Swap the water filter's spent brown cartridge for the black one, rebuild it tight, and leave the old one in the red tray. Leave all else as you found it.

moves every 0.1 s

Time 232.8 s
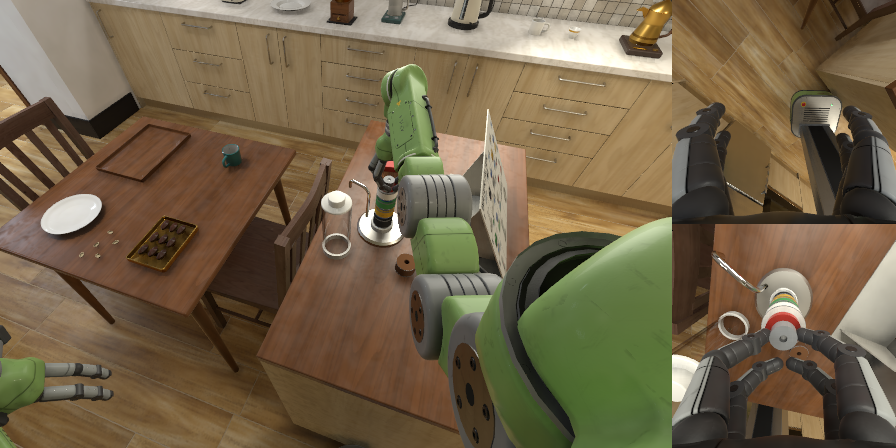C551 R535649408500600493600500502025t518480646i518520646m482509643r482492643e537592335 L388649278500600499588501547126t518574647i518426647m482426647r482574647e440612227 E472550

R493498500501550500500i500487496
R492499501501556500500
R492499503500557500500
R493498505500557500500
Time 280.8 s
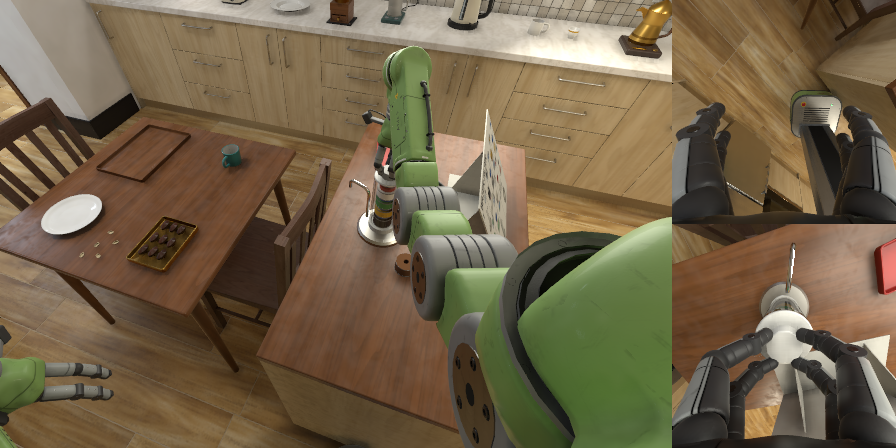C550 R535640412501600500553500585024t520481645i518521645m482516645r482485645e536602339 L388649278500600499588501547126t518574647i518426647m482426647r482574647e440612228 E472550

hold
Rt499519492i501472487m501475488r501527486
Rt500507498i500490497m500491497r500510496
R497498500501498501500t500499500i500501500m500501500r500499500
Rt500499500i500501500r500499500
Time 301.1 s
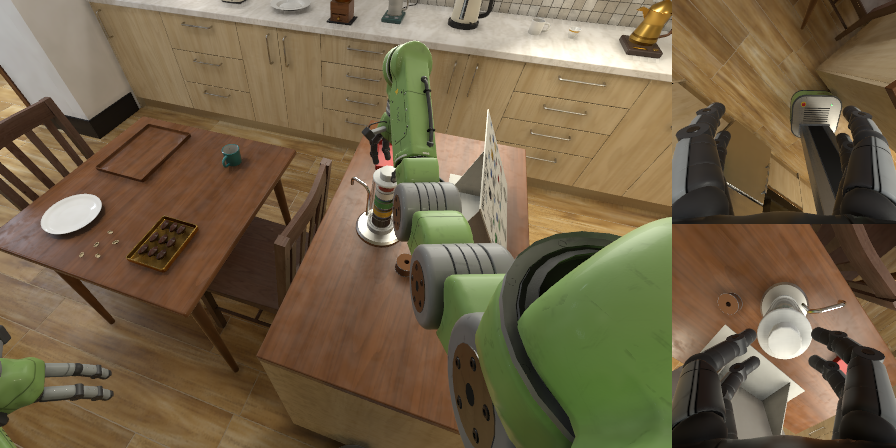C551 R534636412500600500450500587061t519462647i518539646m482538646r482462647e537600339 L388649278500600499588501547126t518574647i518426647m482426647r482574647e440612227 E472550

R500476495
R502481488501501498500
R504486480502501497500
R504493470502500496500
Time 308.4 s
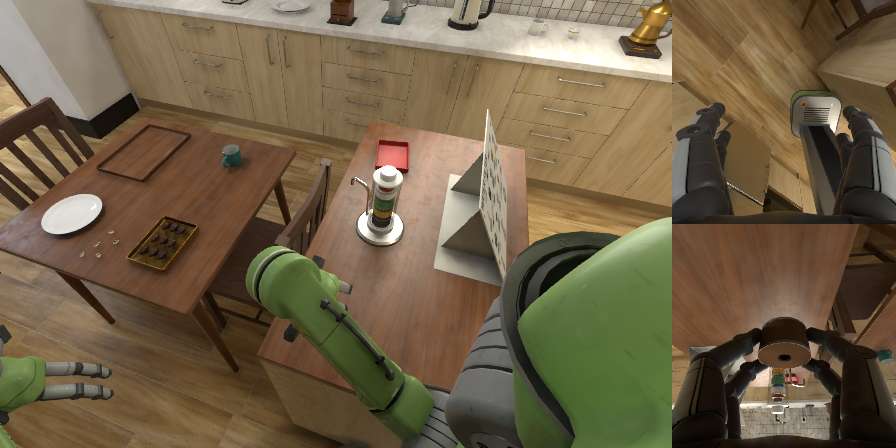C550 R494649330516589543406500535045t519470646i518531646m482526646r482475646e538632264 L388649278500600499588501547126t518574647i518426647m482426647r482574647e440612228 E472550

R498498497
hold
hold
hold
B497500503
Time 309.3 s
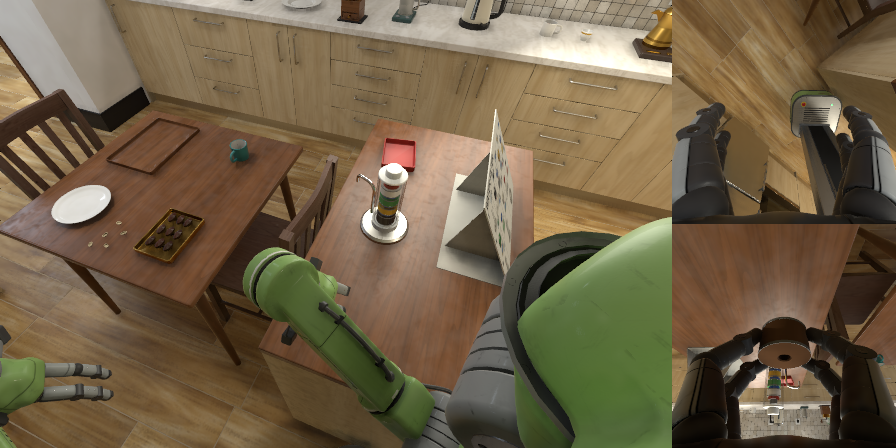C551 R494649328516589543406500534045t519470646i518531646m482526646r482475646e540631262 L389649277500600499588501547126t518574647i518426647m482426647r482574647e442612226 E472550

B464489534
B457486539
B451485544
B447483549
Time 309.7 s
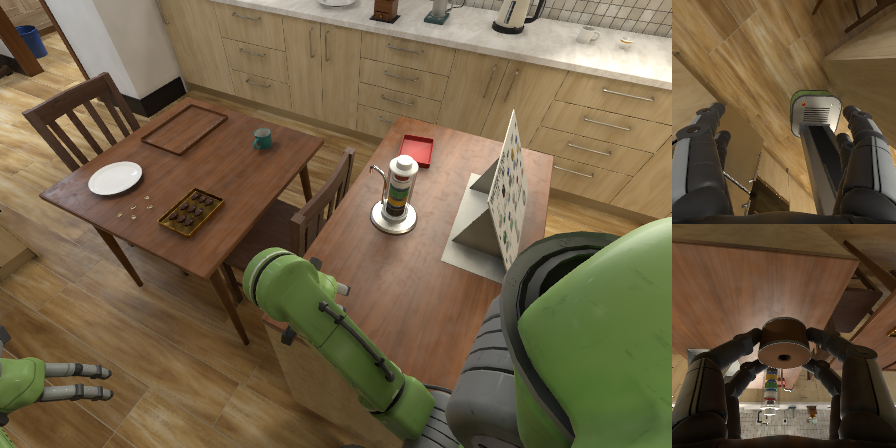C551 R493649329516589543406500534045t519470646i518531646m482526646r482475646e539631264 L388649278500600499588501547126t518574647i518426647m482426647r482574647e441612227 E472550

B443481554
B440480557
B436479559
B433478562
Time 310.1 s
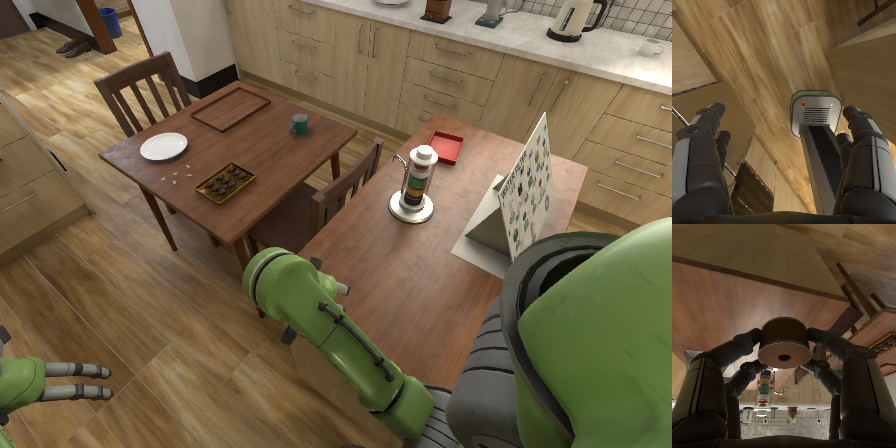C550 R493649329516589543406500534045t519470646i518531646m482526646r482475646e539631264 L388649278500600499588501547126t518574647i518426647m482426647r482574647e441612228 E472550

B430476565
B429476566
B429476566
B430476566
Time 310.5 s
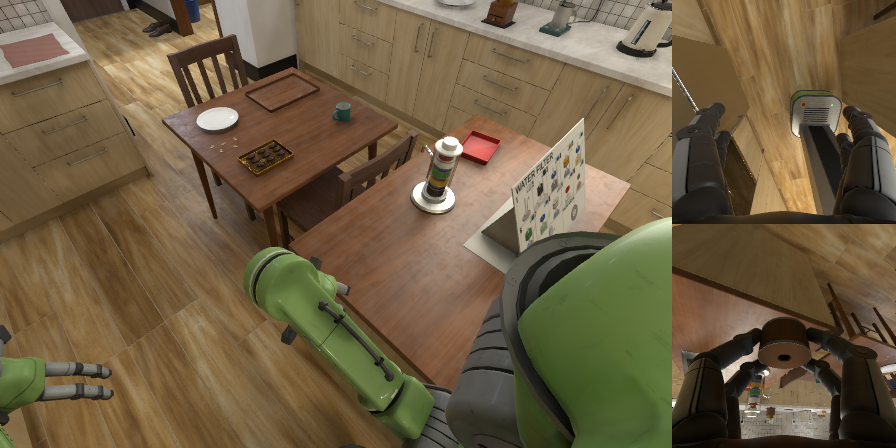C550 R493649329516589543406500535045t519470646i518531646m482526646r482475646e538632265 L388649278500600499588501547126t518574647i518426647m482426647r482574647e441612228 E472550

B430476566
B431477564
B434478562
B437479559
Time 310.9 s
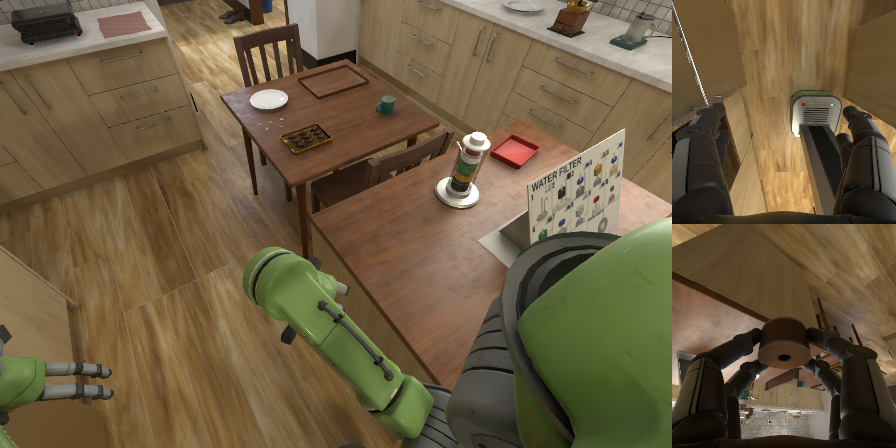C550 R493649329516589543406500534045t519470646i518531646m482526646r482475646e538632265 L388649278500600499588501547126t518574647i518426647m482426647r482574647e440612229 E472550

B440480556
B444482552
B448483548
B454485543
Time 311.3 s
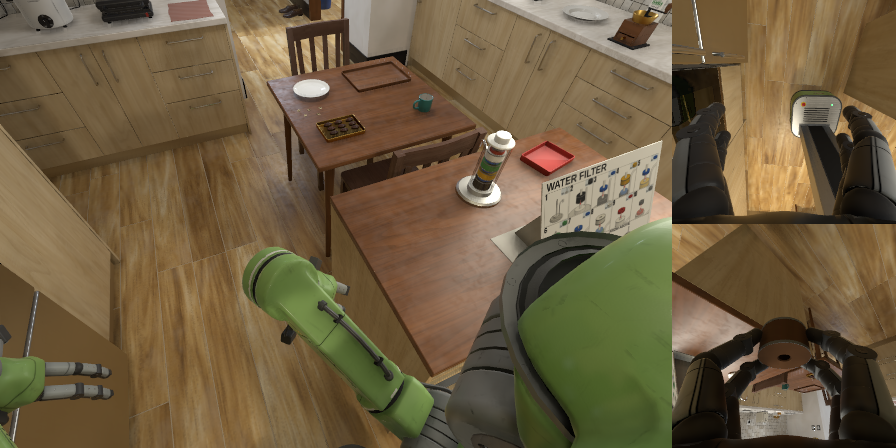C550 R493649330516589543406500534045t519470646i518531646m482526646r482475646e537632265 L388649279500600499588501547126t518574647i518426647m482426647r482574647e440612229 E472550

B459487538
B465489532
Rt499514496i501480494m501482494r501516495 B472492526
B479494520
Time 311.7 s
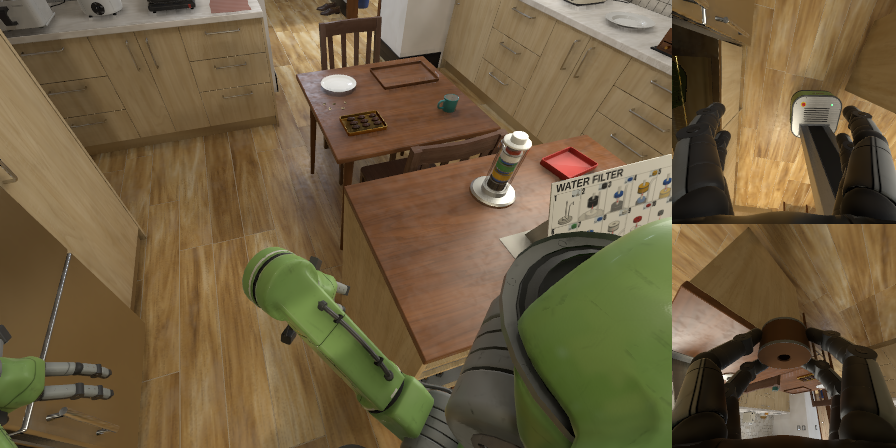C550 R493649330516589543406500534045t519470646i518531646m482526646r482475646e537632265 L388648279500600499588501547126t518574647i518426647m482426647r482574647e439612229 E472550

B485496514
B492498507
B498499502
B499497501
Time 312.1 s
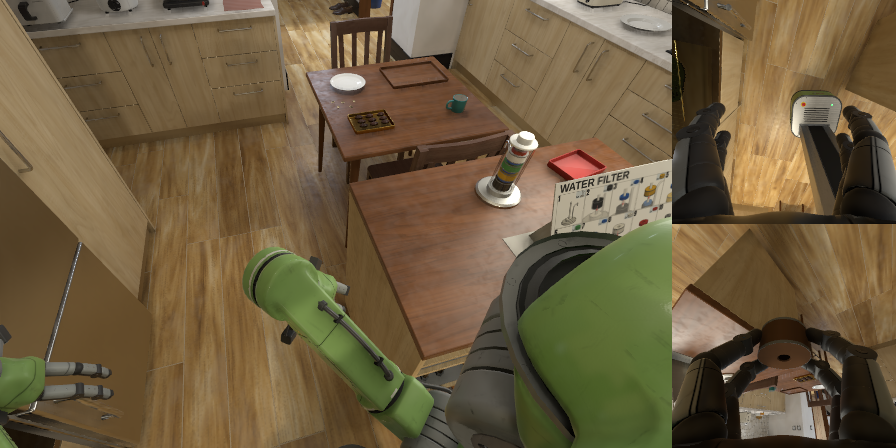C550 R493649330516589543406500534045t519470646i518531646m482526646r482475646e537632265 L388648279500600499588501547126t518574647i518426647m482426647r482574647e440612229 E472550

B496494502
B493491503
B491489504
B489486505
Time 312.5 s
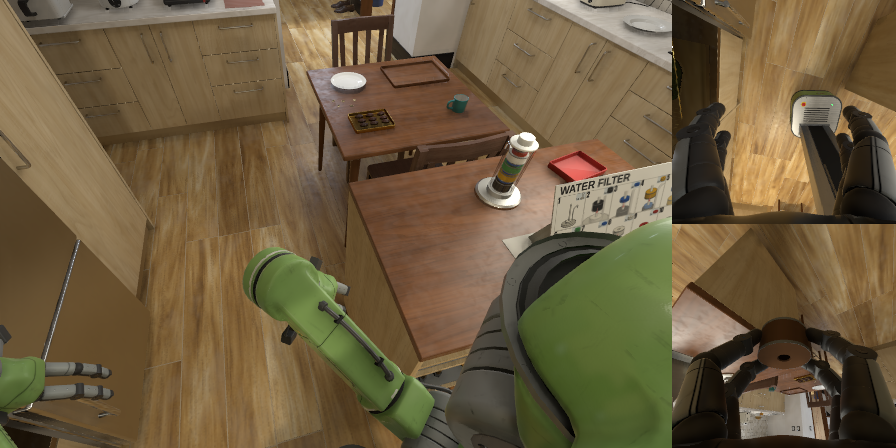C551 R493649329516589543406500535045t519470646i518531646m482526646r482475646e539631264 L388649278500600499588501547126t518574647i518426647m482426647r482574647e441612227 E472550

B487483506
B485480507
B484477508
B482474509
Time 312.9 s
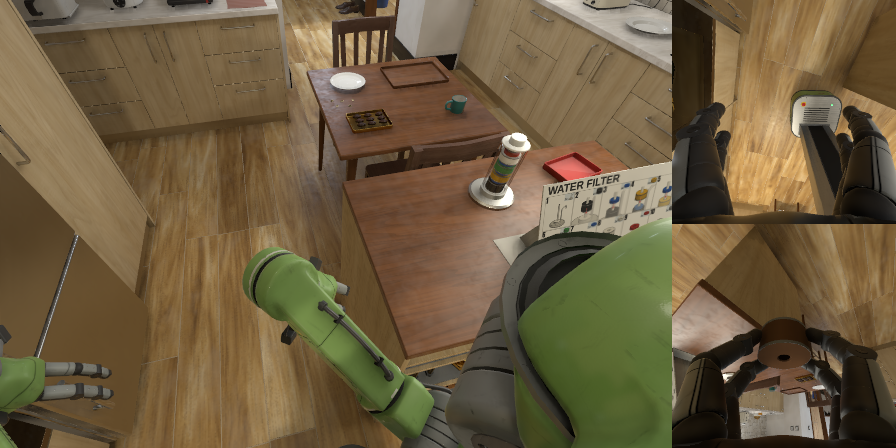C550 R493649329516589543406500534045t519470646i518531646m482526646r482475646e538631265 L388649278500600499588501547126t518574647i518426647m482426647r482574647e441612228 E472550

B479472510
B477469512
B476467512
B474464513
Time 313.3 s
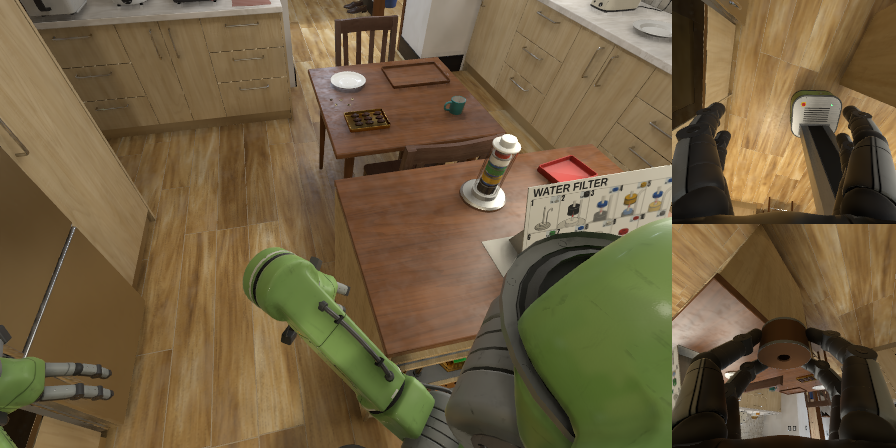C550 R493649329516589543406500534045t519470646i518531646m482526646r482475646e538631264 L388649278500600499588501547126t518574647i518426647m482426647r482574647e441612228 E472550

B472462514
B470459515
B469457516
B467455516
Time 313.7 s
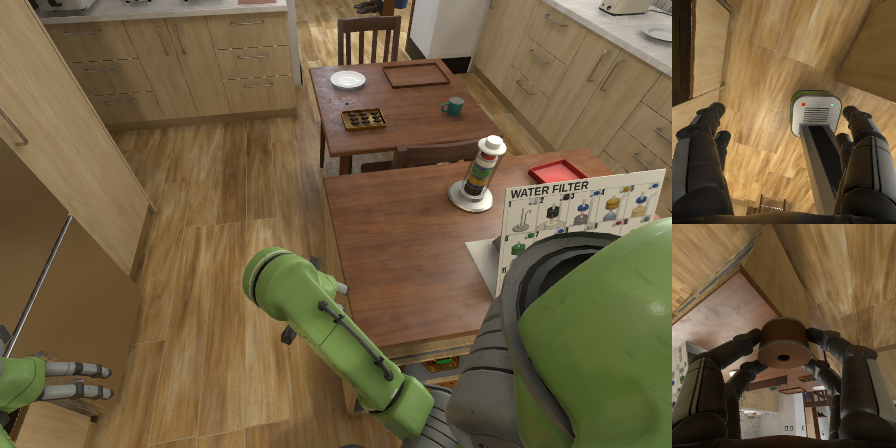C550 R493649329516589543406500534045t519470646i518531646m482526646r482475646e538631264 L388649278500600499588501547126t518574647i518426647m482426647r482574647e441612228 E472550

Ri501480495m501482495r501516496 B466453517
B464451518
B464449519
B462447519
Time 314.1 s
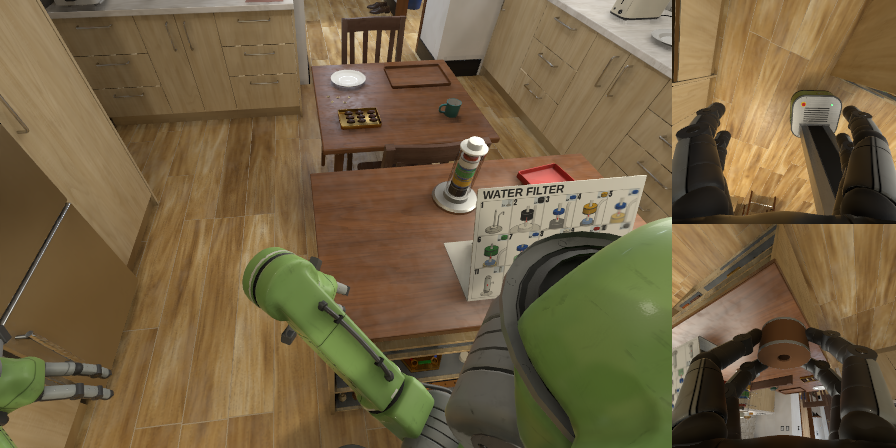C550 R493649329516589543406500534045t519470646i518531646m482526646r482475646e538631264 L388649278500600499588501547126t518574647i518426647m482426647r482574647e441612228 E472550

B461446519
B459444520
B458443521
B458442521
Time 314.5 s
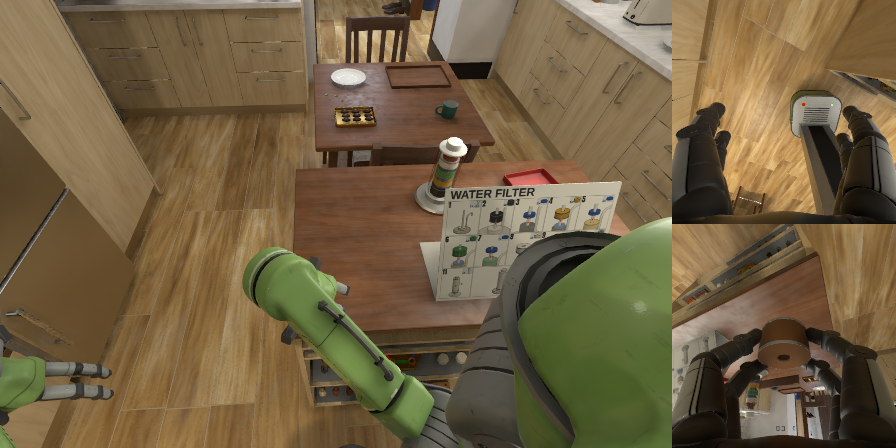C550 R493649329516589543406500534045t519470646i518531646m482526646r482475646e538631264 L388649278500600499588501547126t518574647i518426647m482426647r482574647e440612228 E472550

B457440522
B457439522
B456438523
B455438523
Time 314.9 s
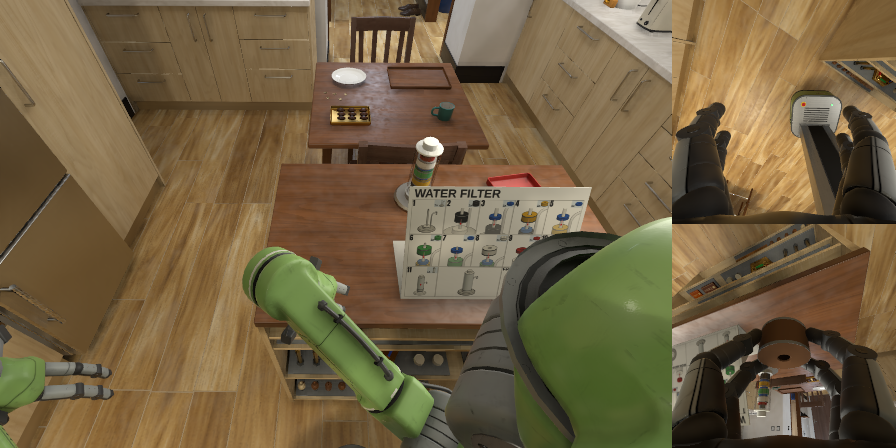C550 R493649329516589543406500534045t519470646i518531646m482526646r482475646e538632265 L388649278500600499588501547126t518574647i518426647m482426647r482574647e440612228 E472550

B455437523
B455437523
B454436523
B453436523
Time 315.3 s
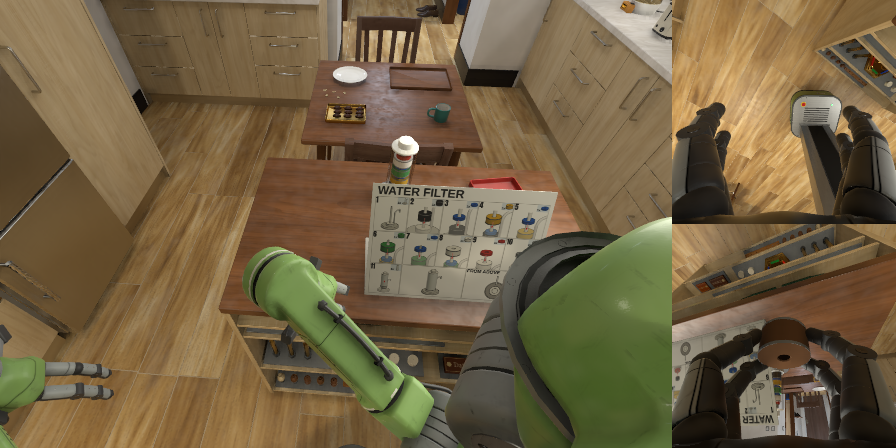C550 R493649329516589543406500534045t519470646i518531646m482526646r482475646e538631265 L388649278500600499588501547126t518574647i518426647m482426647r482574647e440612228 E472550

B453435523
B454436523
B454436524
B455437523
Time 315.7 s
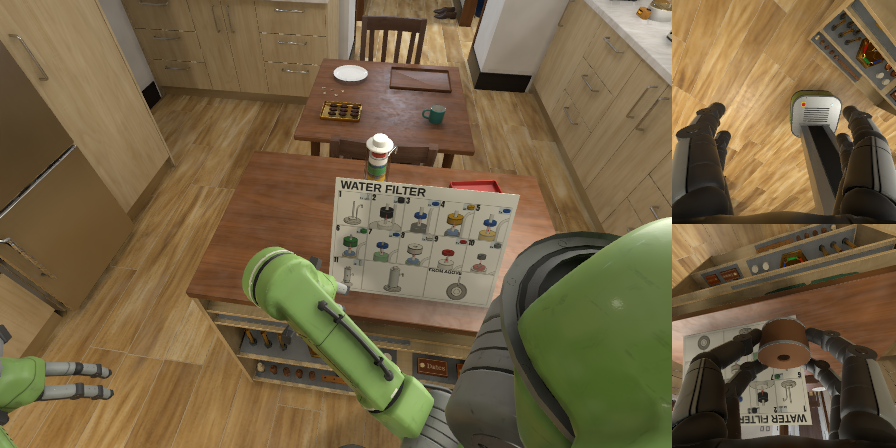C550 R493649329516589543406500534045t519470646i518531646m482526646r482475646e537632265 L388649278500600499588501547126t518574647i518426647m482426647r482574647e440612228 E472550

B455437523
B455437523
B455438523
B456439522
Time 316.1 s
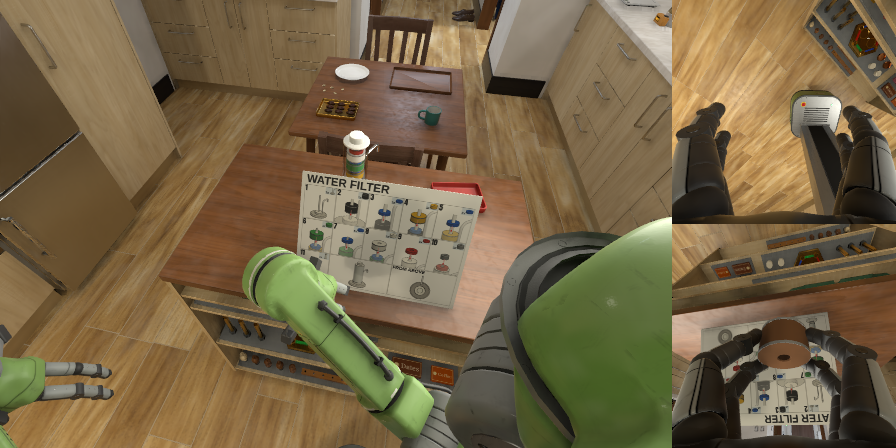C550 R493649329516589543406500534045t519470646i518531646m482526646r482475646e538631264 L388649278500600499588501547126t518574647i518426647m482426647r482574647e440612228 E472550

B457440521
B457440521
B458441521
B459443521
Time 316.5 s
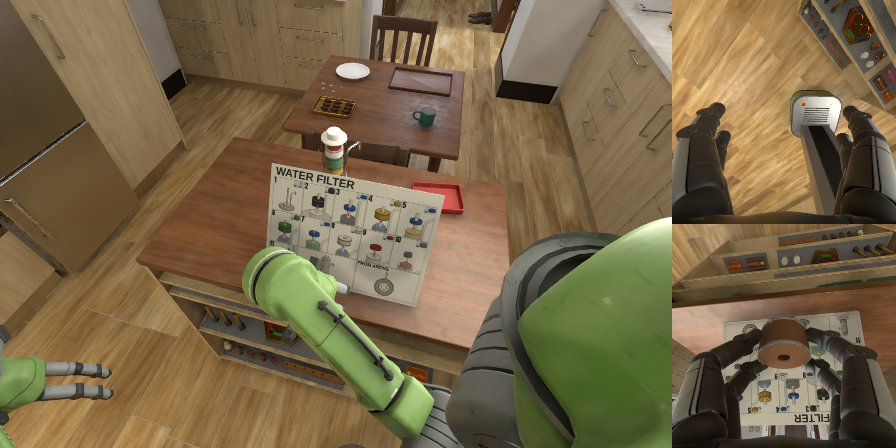C550 R493649329516589543406500534045t519470646i518531646m482526646r482475646e538632265 L388649278500600499588501547126t518574647i518426647m482426647r482574647e440612228 E472550

B461445520
B461447520
B463449519
B464450518
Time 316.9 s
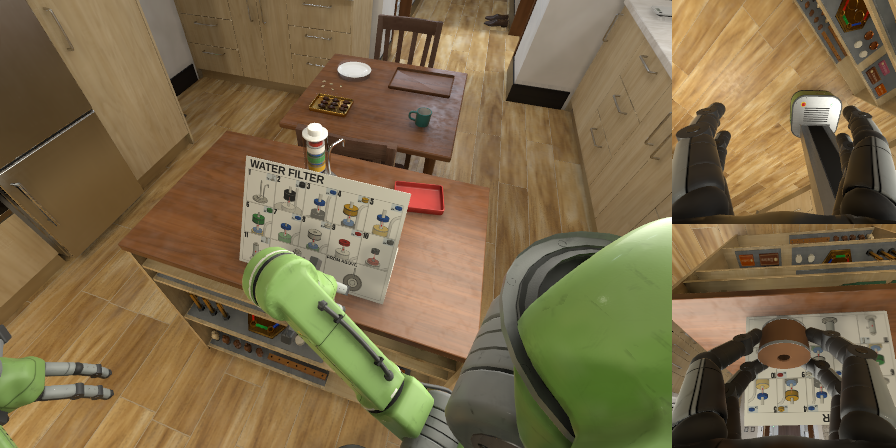C550 R493649329516589543406500534045t519470646i518531646m482526646r482475646e537632264 L388649278500600499588501547126t518574647i518426647m482426647r482574647e440612228 E472550

B465451517
B466454517
B468456516
B470458515
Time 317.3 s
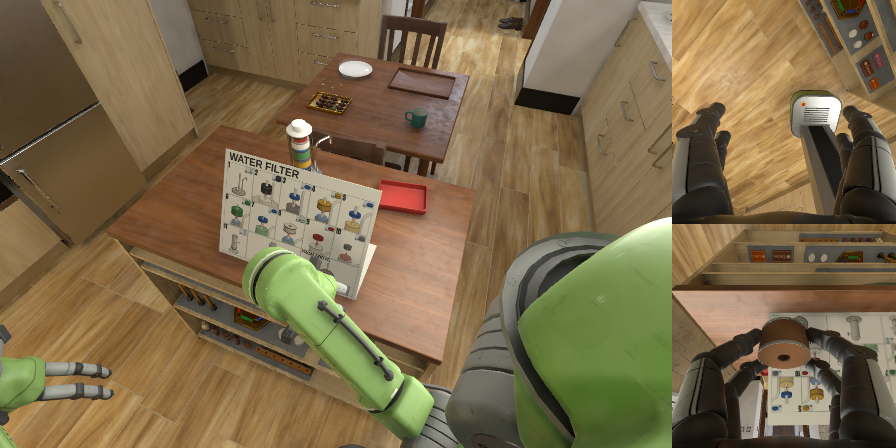C550 R493649329516589543406500534045t519470646i518531646m482526646r482475646e537632264 L388649278500600499588501547126t518574647i518426647m482426647r482574647e440612228 E472550

B471461514
B472463514
B474465513
B477468512
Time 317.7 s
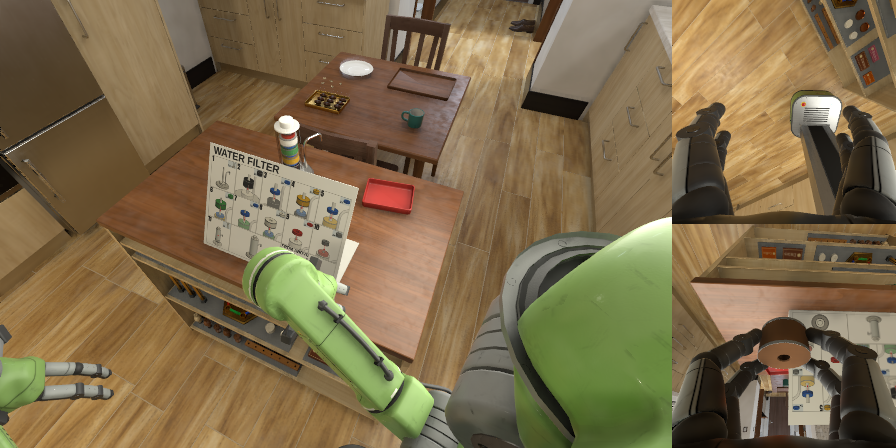C550 R493649329516589543406500534045t519470646i518531646m482526646r482475646e537632265 L388649278500600499588501547126t518574647i518426647m482426647r482574647e440612228 E472550

B479470511
B480473510
B482476509
B484479508
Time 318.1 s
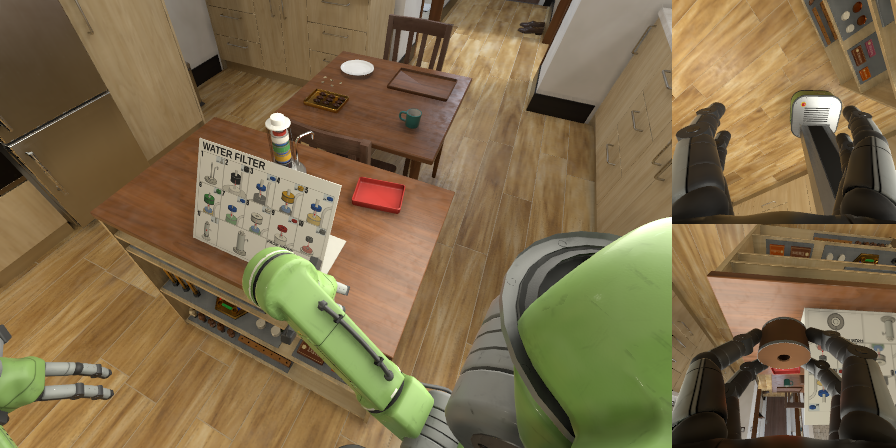C550 R493649329516589543406500534045t519470646i518531646m482526646r482475646e537631264 L388648278500600499588501547126t518574647i518426647m482426647r482574647e439612228 E472550

B486481507
B488484506
B490487505
B492489504
